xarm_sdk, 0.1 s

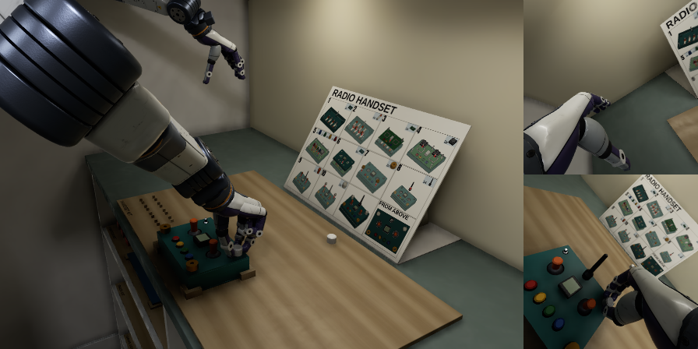R 380 -340 67, 0 0 -100, 97 26 0, 13, tips 15 32 125, 24 59 125, 5 60 125, -10 43 56, -22 42 51. L 664 167 269, 0 0 -100, -100 1 0, 96, tips 15 12 123, 21 -106 124, 4 -106 125, -13 -106 122, -28 -104 102. Base. Camera 21 -934 509, 53 75 -39, 82 -58 0
right.set_servo_cartesian([380.0, -339.8, 67.2, -179.9, 0.0, 104.8])
right.set_gripper_position(113)
right.move_thumb(14.6, 31.8, 124.8)
right.move_index(23.6, 58.7, 125.2)
right.move_middle(5.2, 60.3, 125.3)
right.move_ring(-10.2, 42.9, 56.0)
right.move_little(-22.0, 42.1, 51.0)
left.set_servo_cartesian([664.0, 167.0, 268.7, -179.8, 0.1, -90.5])
left.set_gripper_position(850)
left.move_thumb(15.0, 12.1, 123.1)
left.move_index(21.1, -105.7, 124.2)
left.move_middle(4.0, -106.2, 125.3)
left.move_ring(-12.6, -105.9, 121.6)
left.move_little(-28.2, -104.4, 102.2)
base.move(0.0, 0.0, 0.0)

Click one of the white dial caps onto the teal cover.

right.set_servo_cartesian([380.3, -339.5, 66.8, -179.9, 0.0, 104.8])
right.set_gripper_position(180)
right.move_thumb(14.6, 27.4, 124.7)
right.move_index(23.6, 64.3, 125.1)
right.move_middle(5.2, 66.0, 125.2)
right.move_ring(-10.2, 42.6, 56.8)
right.move_little(-21.4, 41.7, 51.0)
left.set_servo_cartesian([664.3, 167.1, 268.4, -179.8, 0.1, -90.5])
left.move_thumb(15.0, 12.0, 123.1)
base.move(0.0, 0.1, 0.0)
